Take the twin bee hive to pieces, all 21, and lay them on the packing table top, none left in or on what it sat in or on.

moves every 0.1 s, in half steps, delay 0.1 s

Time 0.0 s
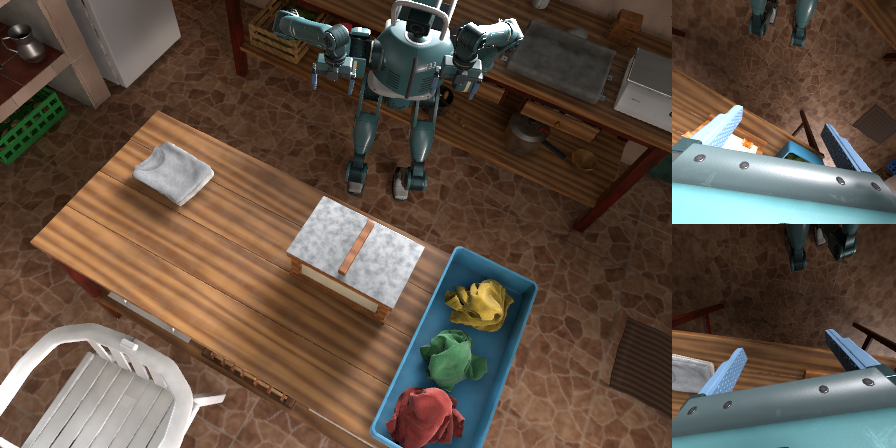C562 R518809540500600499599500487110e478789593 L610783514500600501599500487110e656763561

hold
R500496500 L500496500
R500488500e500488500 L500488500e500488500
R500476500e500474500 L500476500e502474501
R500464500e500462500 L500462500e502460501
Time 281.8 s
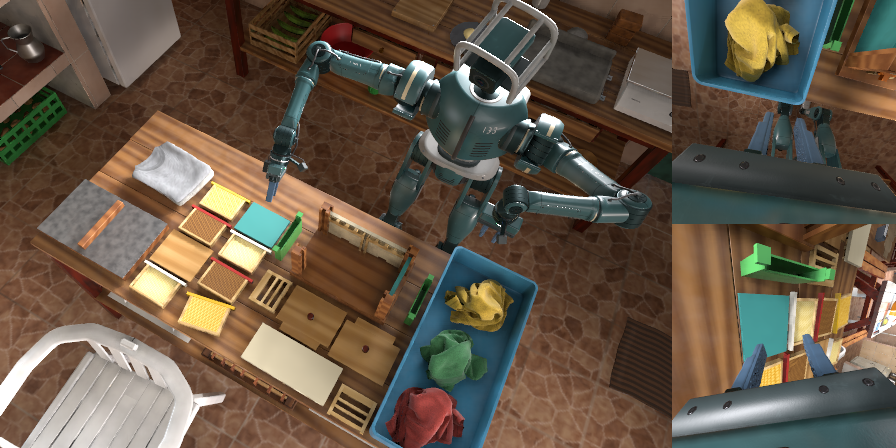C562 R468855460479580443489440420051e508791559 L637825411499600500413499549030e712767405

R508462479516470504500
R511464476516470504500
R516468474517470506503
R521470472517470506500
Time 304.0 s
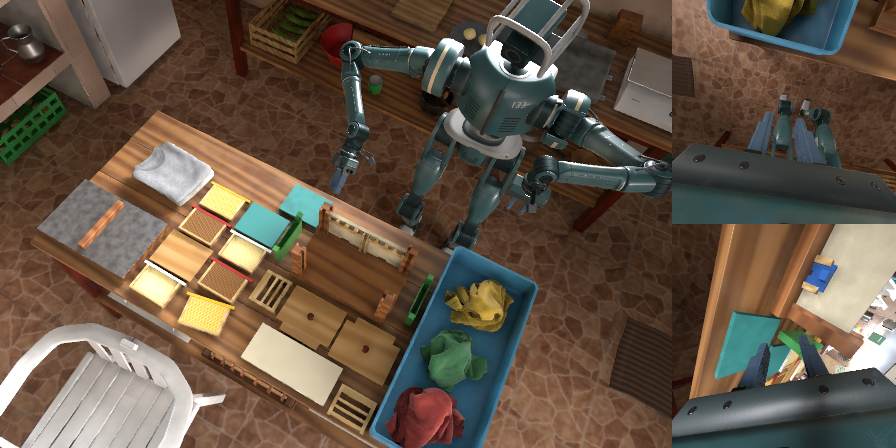C562 R523862472465565433533442426041e538811583 L663825436499600499413499549030e738767429

R527490470515478523500
R526490471513478522500
R528490472513476522496
R528490472515476523500
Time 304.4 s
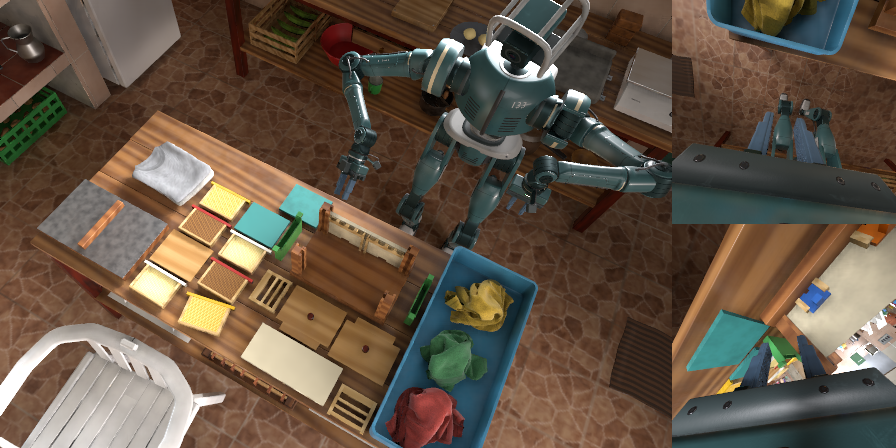C562 R528860466465567434554456428033e537817577 L663825436499600499413499549030e738767429

R527490470516478521500
R527492468514478520500
R525496467513478522496
R522506464515478523500
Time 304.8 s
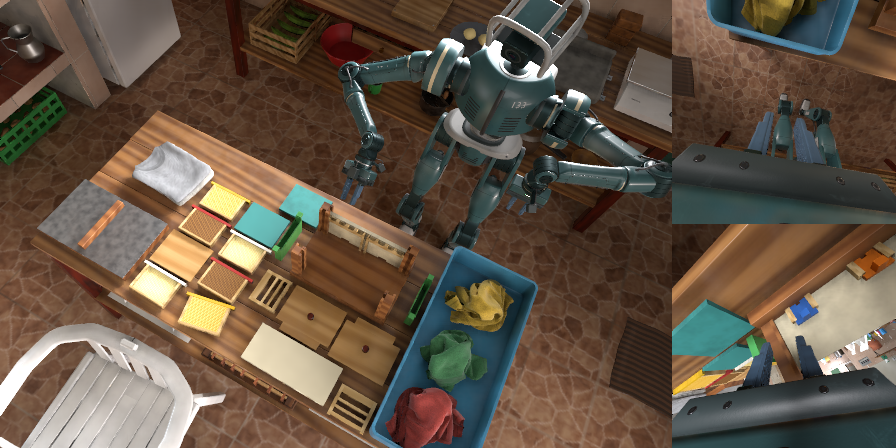C562 R534858459466568435571473434029e537822569 L663825436499600499413499549030e738767429

R519514462514478520500
R513522460513480518500
R510526463511482517497
R508524467508486514500
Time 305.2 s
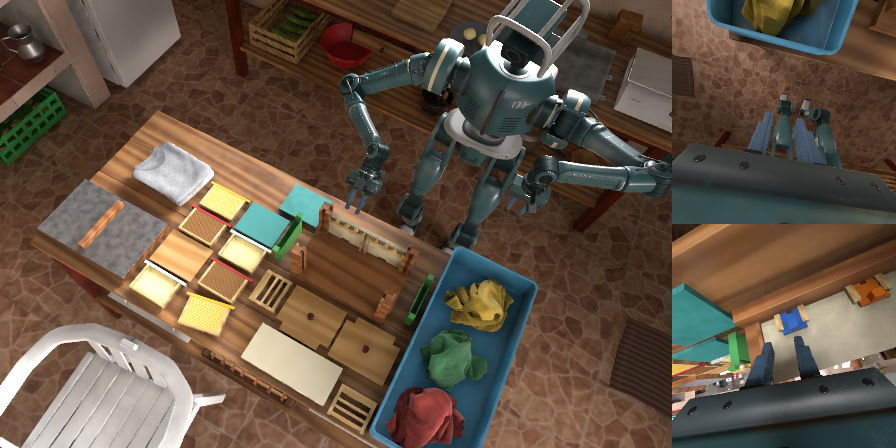C562 R537861451465569437583491444026e538826559 L663825436499600499413499549030e738767429

R506520474506490511500
R503518480506492507500
R502514484504494506500
R502506490
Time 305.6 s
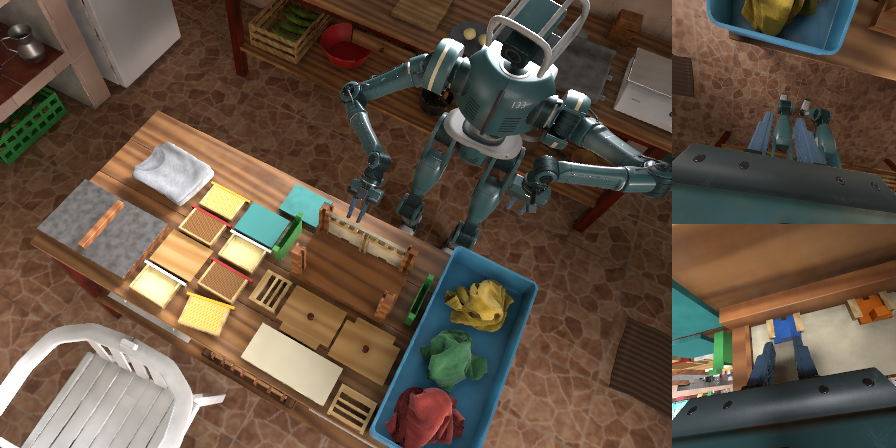C562 R538865446465570438587499451026e539829553 L663825436499600499413499549030e738767429

R501502496500500500503
hold
R500500500500500500500
R500500500500500500496
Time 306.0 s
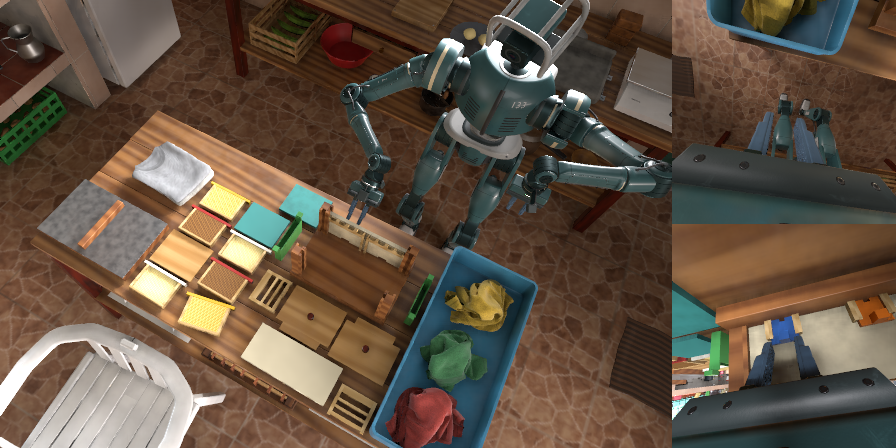C562 R539866445465570438587500451029e540830552 L663825436499600500413499549030e738767429

hold
hold
hold
R498502499
R497506497
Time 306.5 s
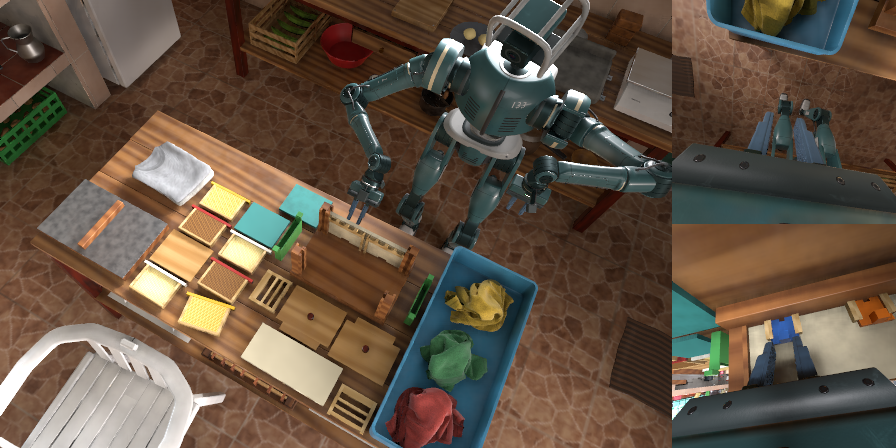C562 R538866445465570438587500451025e540830552 L663825436499600500413499549030e738767429

R497510492
R497510492
R497510492
R496510494500498500500
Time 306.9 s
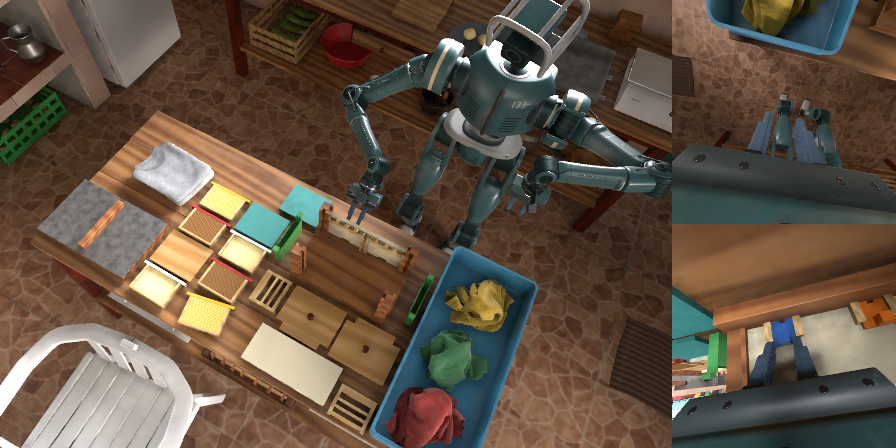C562 R538868444465570438587500451025e540831551 L663825436499600500413499549030e738767429

R496510494
R496508494
R497508492
R497508492
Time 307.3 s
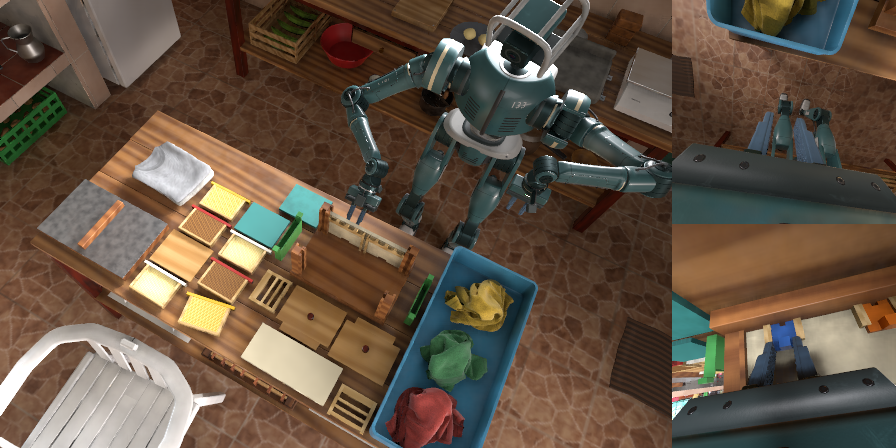C562 R537870442466570437588500452025e540831550 L663825436499600500413499549030e738767429

R496508494
R496508494
R497508492
R497508492
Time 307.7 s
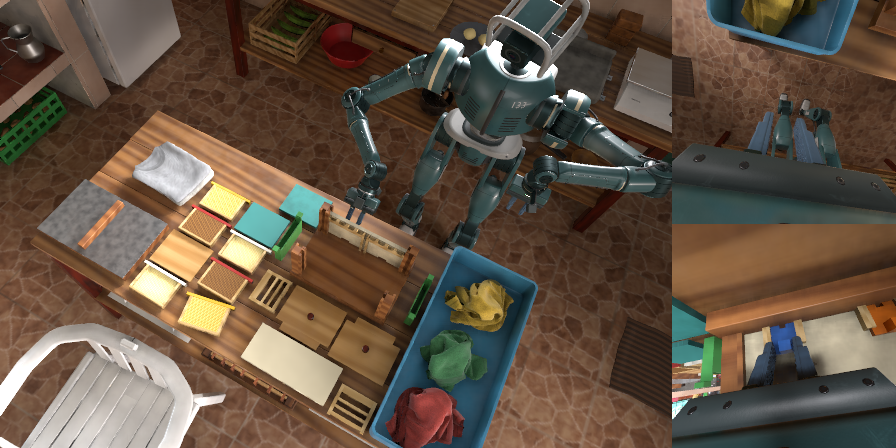C562 R536872441466570437588500452025e541832549 L663825436499600500413499549030e738767429

R498508493
hold
hold
hold
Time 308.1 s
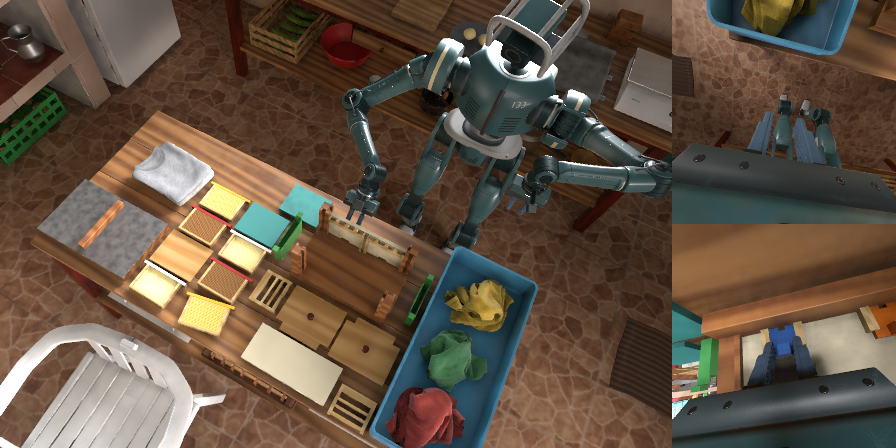C562 R536873440466570437588500452025e541832548 L663825436499600500413499549030e738767429

hold
R498500499500500500475
hold
R500500500
hold
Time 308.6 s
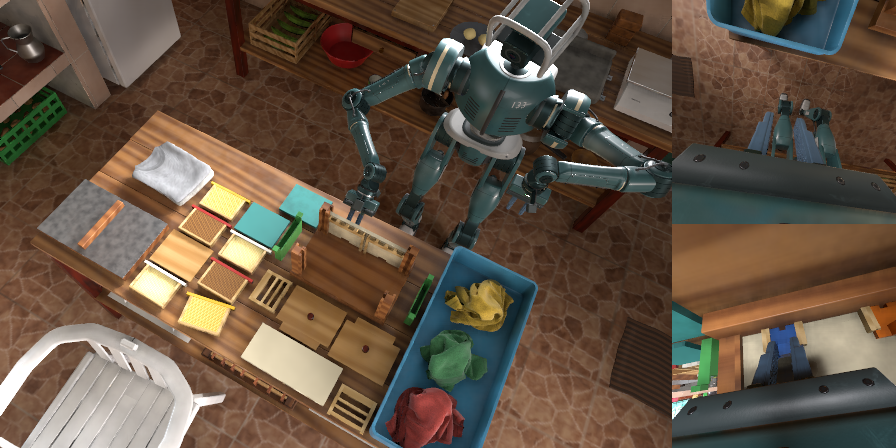C562 R536873440466570437588500452015e541832548 L663825436499600499413499549030e738767429

hold
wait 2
R500496500
R500490500
R500486500
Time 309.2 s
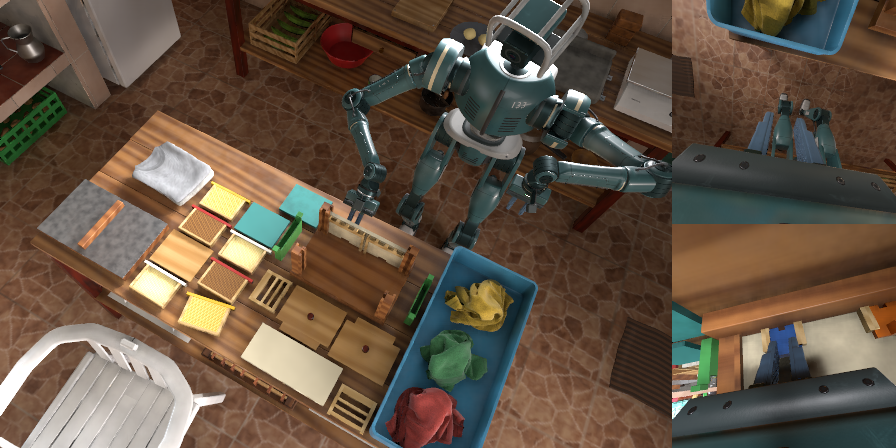C562 R536872440466570437588500452015e541832548 L663825436499600500413499549030e738767429

R500486500
R500488500
R500488500
R500488500
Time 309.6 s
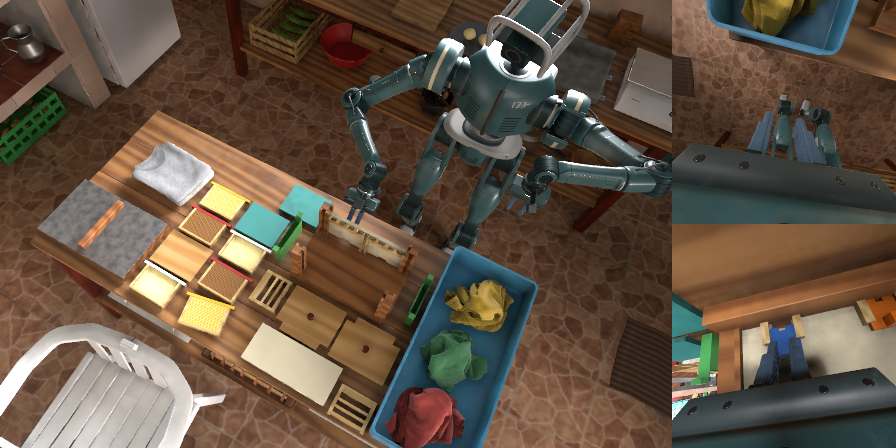C562 R536870440466570437588500452015e541831548 L663825436499600500413499549030e738767429

R500486500
R500488500
R500488500
R500488500
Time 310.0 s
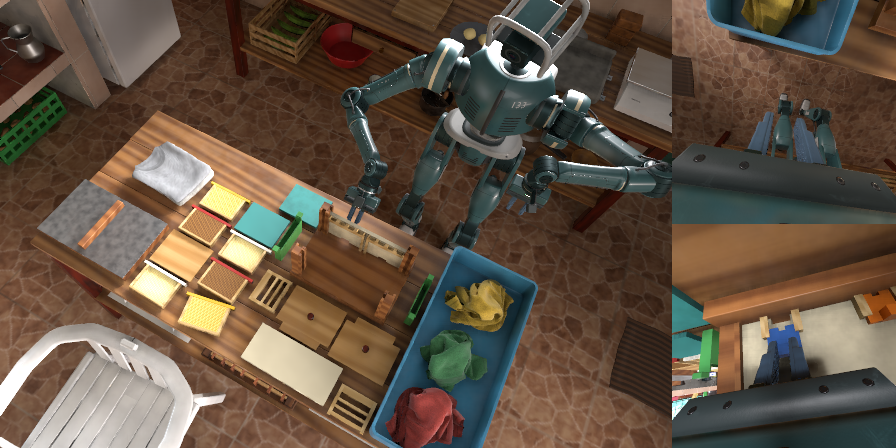C562 R536867440465570437588500452015e540830548 L663825436499600500413499549030e738767429

R498488499
R498488499
R500488500
R500486500
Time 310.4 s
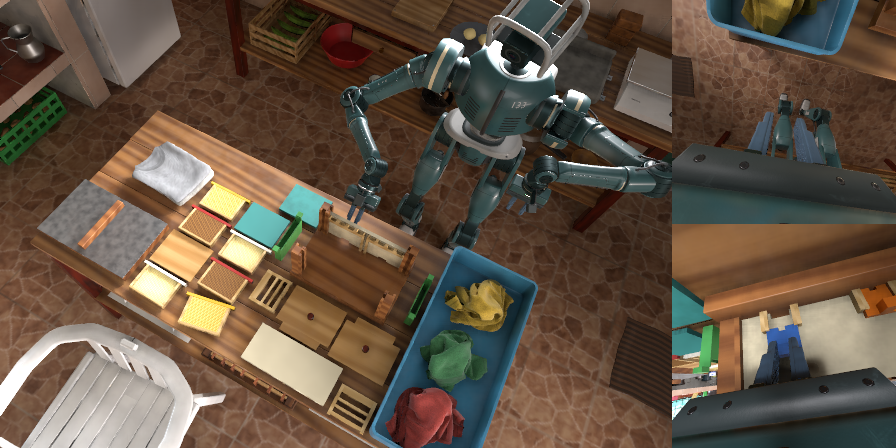C562 R536864440466570437588500452015e539830547 L663825436499600500413499549030e738767429

R500488500
R501488498
R501488498
R501488498
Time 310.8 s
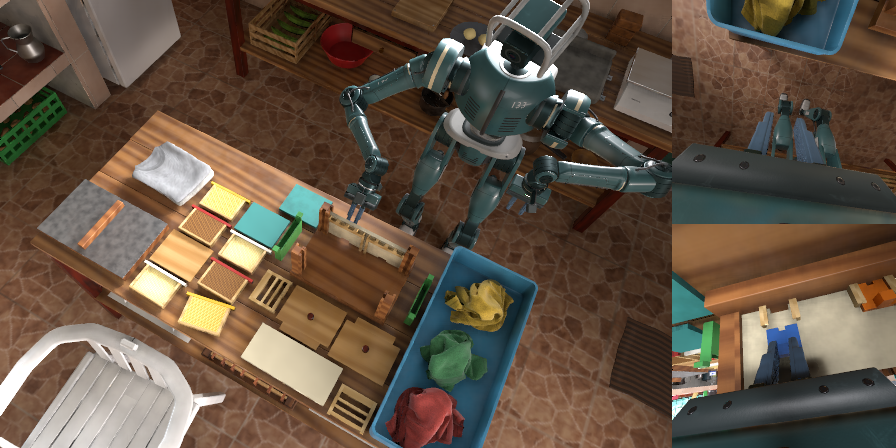C562 R536862440466570438588500452015e539829547 L663825436499600500413499549030e738767429

hold
hold
hold
R505500515500506494500
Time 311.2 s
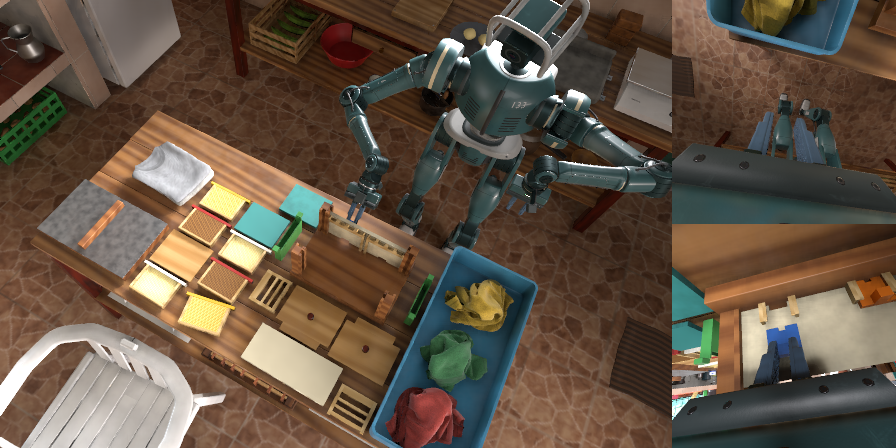C562 R536861440466570438588500452015e539828547 L663825436499600500413499549030e738767429

R513498528499514487500
R514500531497520480500
R510502525497524475500
R507506520497524473500
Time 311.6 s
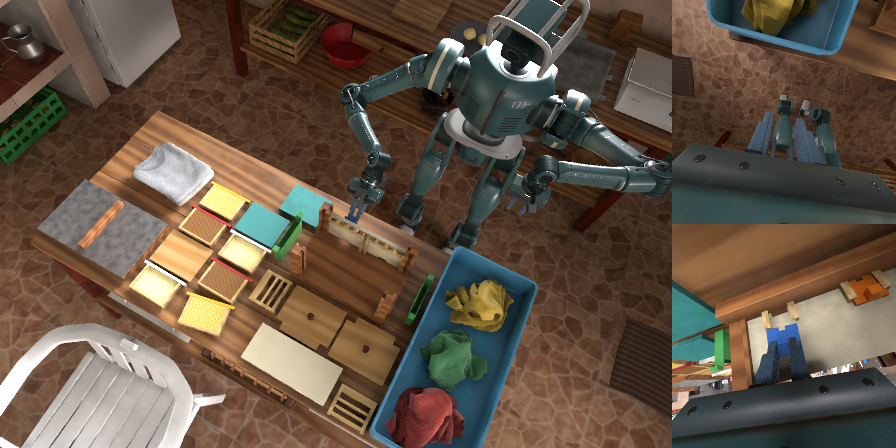C562 R538860445467573440582490443015e539828550 L663825436499600500413499549030e738767429

R504504517497524475500
R505504515497526475500e509514505
R506506513497526473500
R506506513497526473500
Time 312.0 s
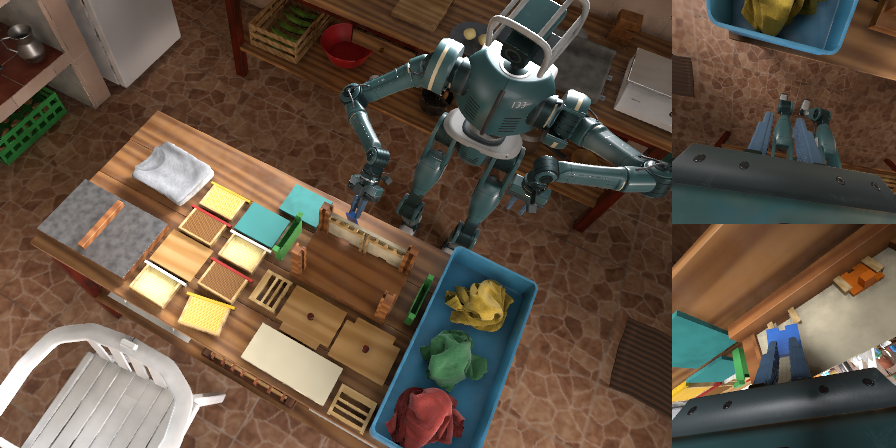C562 R539861448470577444566474430015e540830551 L663825436499600500413499549030e738767429

R506504513495526474500
R506504513495526474500
R506504513497526475500
R505504510497526473500
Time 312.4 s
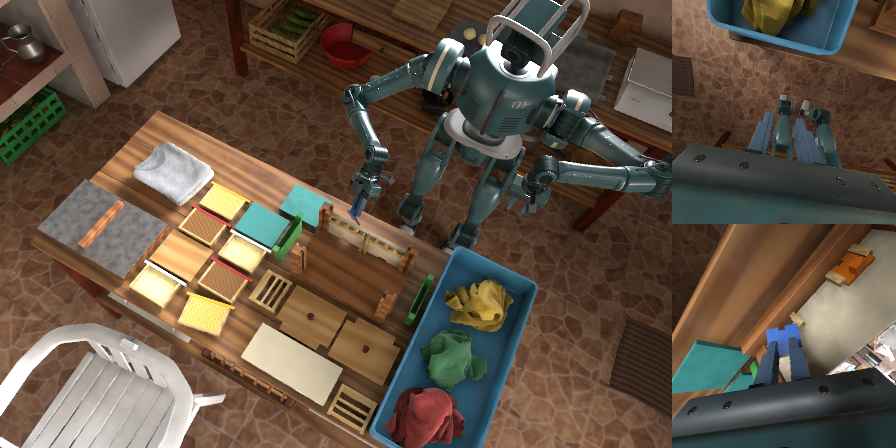C562 R540863451475581447546461420015e541832553 L663825436499600500413499549030e738767429

R506504511495526473500
R505506510495526474500
R505508510497524475500
R503510508497526473500
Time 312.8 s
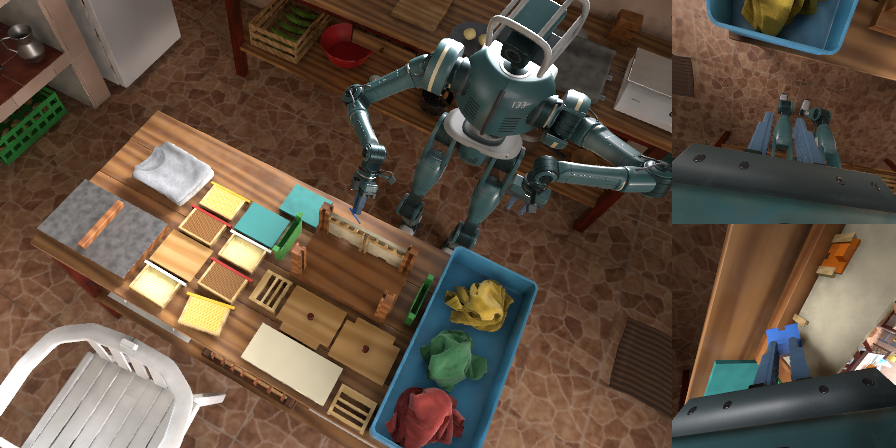C562 R542864454481584448519452415015e542834554 L663825436499600500413499549030e738767429

R502510505495526473500
R503512503495526474500
R503510503497524475500e515518506
R503510503497526475500
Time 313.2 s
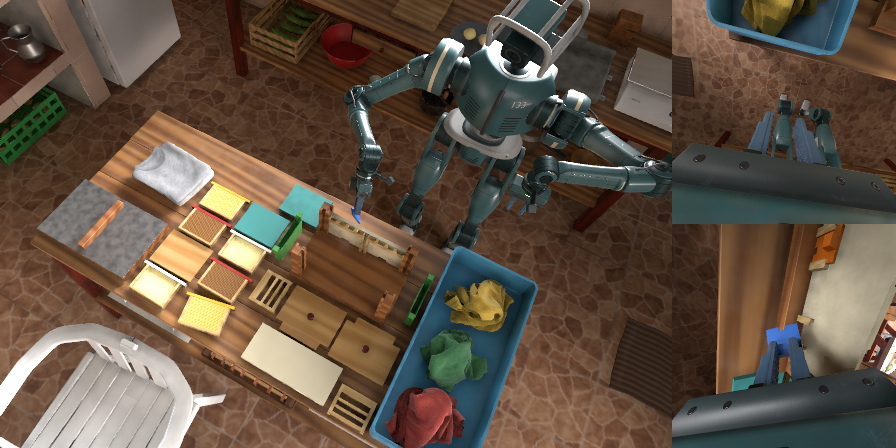C562 R542866454487585449496448415015e544836555 L663825436499600500413499549030e738767429

R502512505495526474500
R502514505495526474500
R503512503495524474500
R504510501497526475500
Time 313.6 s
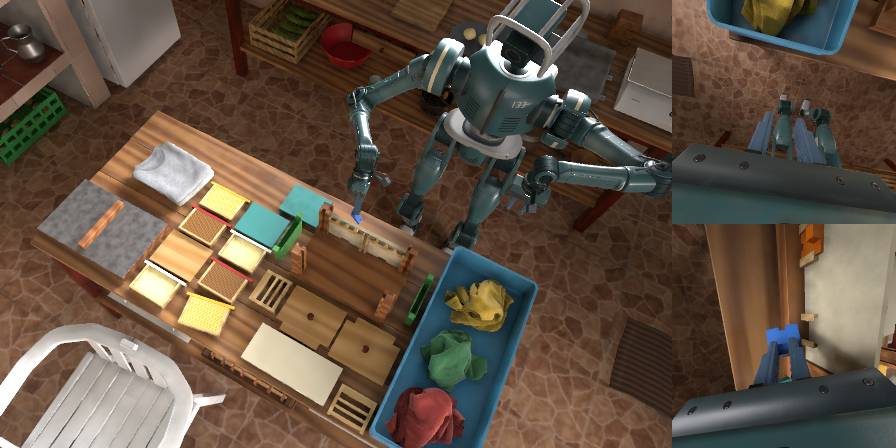C562 R543868455493585448471448420015e547839557 L663825436499600500413499549030e738767429

R503510503497526473500
R503510503495526473500
R503510503495526473500
R503510503497526475500
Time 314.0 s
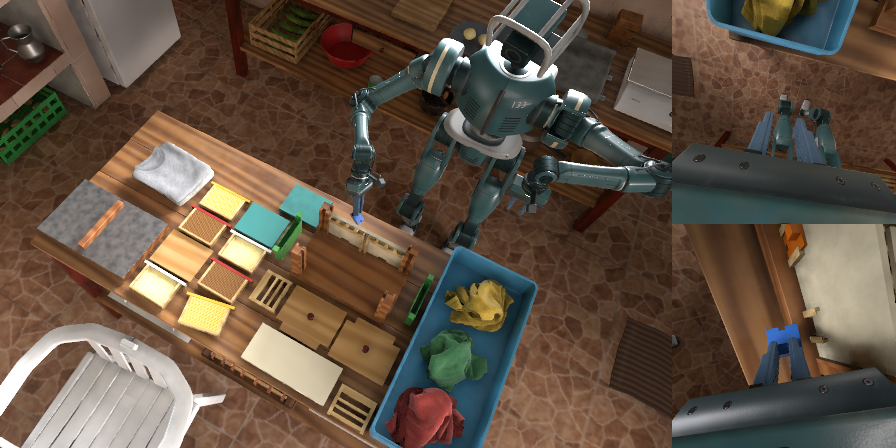C562 R544871456500584446447454429015e550842558 L663825436499600500413499549030e738767429

R501510503497524475500
R503510503495524474500
R503510503495526474500e522520509
R503510503497526475500
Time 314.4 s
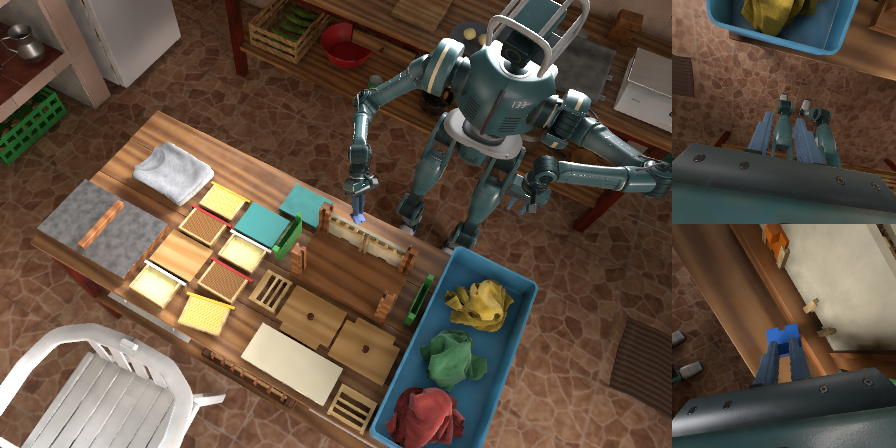C562 R544873457505582443427464442015e553845560 L663825436499600500413499549030e738767429

R503512503497526473500
R503510503495526473500
R501510503495526474500
R501508503497526475500
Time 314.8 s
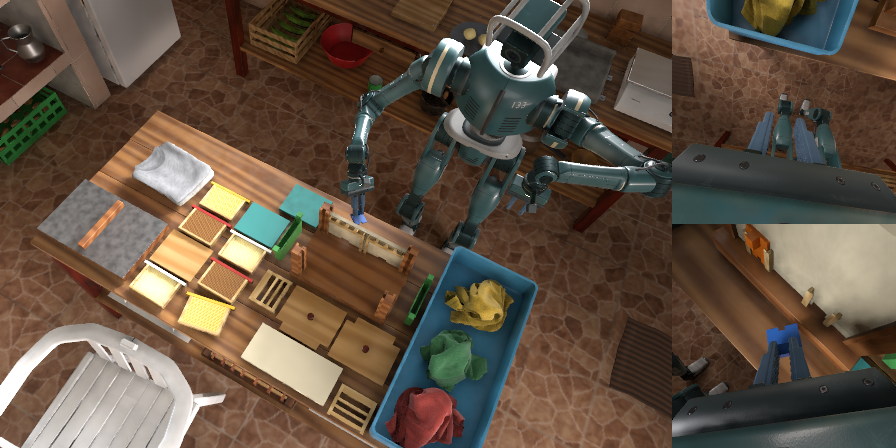C562 R545875457510578438410480460015e558849562 L663825436499600500413499549030e738767429

R501510503497526475500
R502512501495526474500
R502516501496524477500
R502522501498516484500
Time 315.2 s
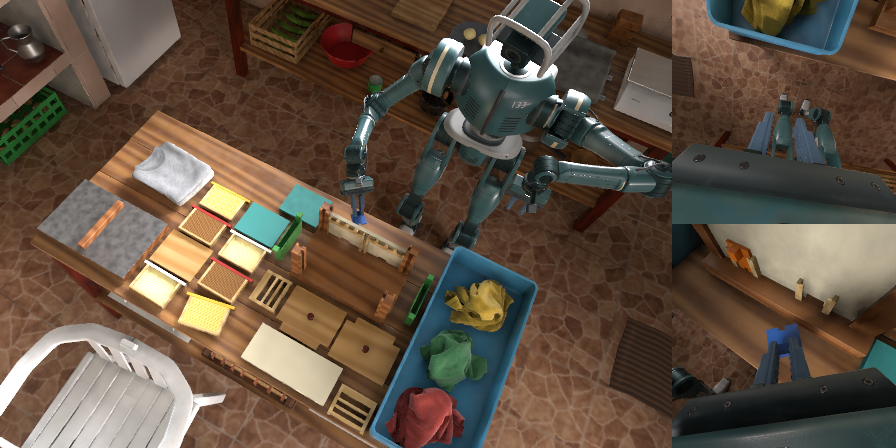C562 R545877457512575434403494476015e562852563 L663825436499600500413499549030e738767429

R500526500499508491500
R500526500
R499522502e513508501
R499518502
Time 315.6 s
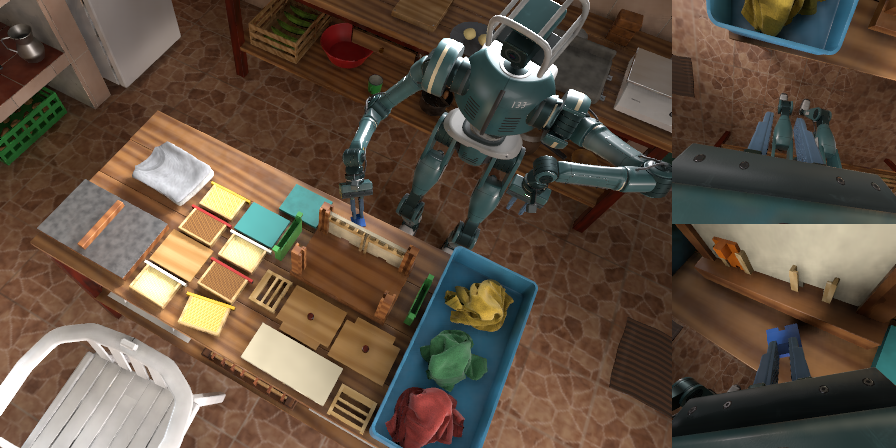C562 R545883458512573433402500481015e566854563 L663825436499600500413499549030e738767429

R499514502
R500508500
hold
hold
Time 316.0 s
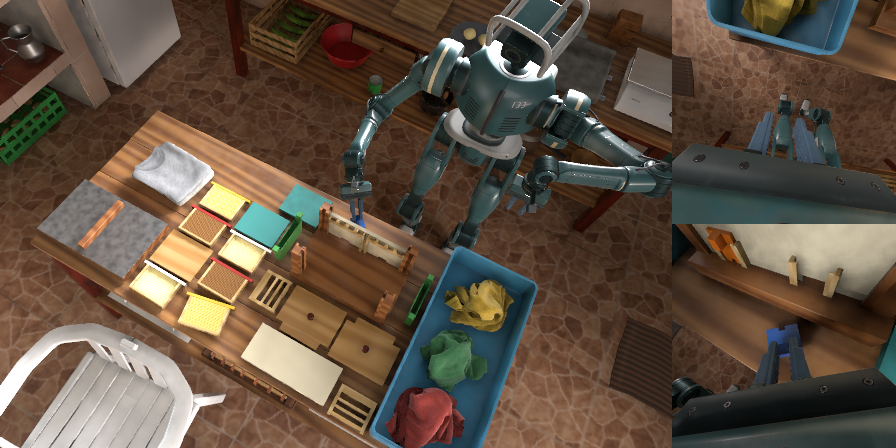C562 R545884458512573433402500481015e566855563 L663825436499600500413499549030e738767429

R502500501
R502504501
R502506501
R500508500
R500508500
R502508501
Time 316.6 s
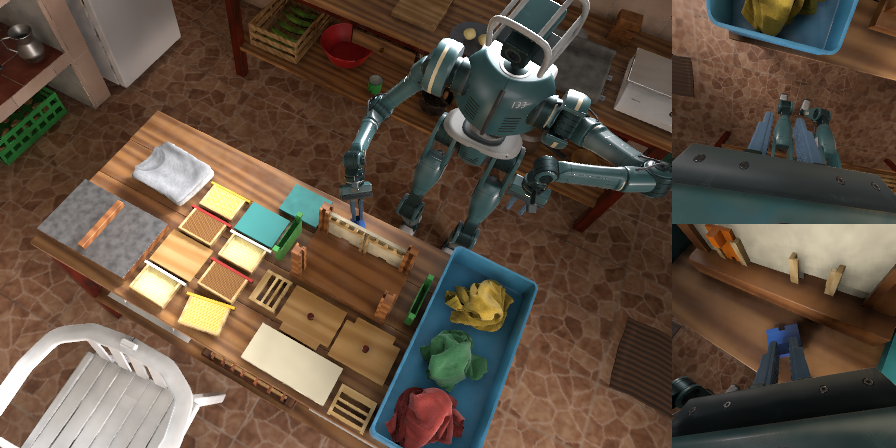C562 R546886458512574433402499481015e567855564 L663825436499600500413499549030e738767429

R502508501
R500500500
hold
hold
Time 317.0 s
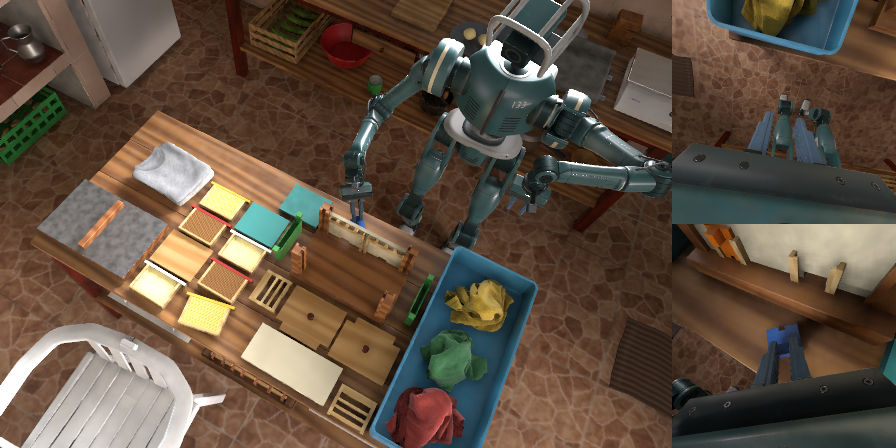C562 R546886458512573433402499481015e567855564 L663825436499600499413499549030e738767429

hold
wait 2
R500500500500500500514
R500500500500500500510
hold
